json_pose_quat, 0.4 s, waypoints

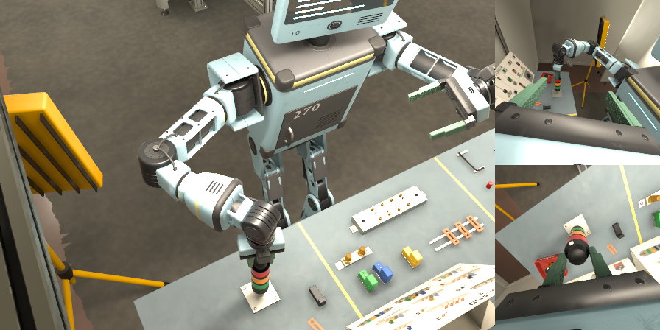R 450 -398 237, 0 0 -100, 27 96 0, 44. L 442 25 572, -25 -91 -34, -96 27 -1, 110. Base. Camera 918 -649 1376, -54 25 -80, 45 89 -2
{"right": {"position": [0.450, -0.398, 0.237], "rotation": [0.001, -0.134, -0.991, -0.001], "gripper": 0.044}, "left": {"position": [0.442, 0.025, 0.572], "rotation": [0.454, 0.493, -0.654, 0.351], "gripper": 0.110}, "base": [0.000, 0.000, 0.000]}

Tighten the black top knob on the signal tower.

{"right": {"rotation": [0.001, -0.137, -0.991, -0.001], "gripper": 0.000}, "left": {"position": [0.442, 0.025, 0.573], "rotation": [0.455, 0.492, -0.654, 0.350]}}
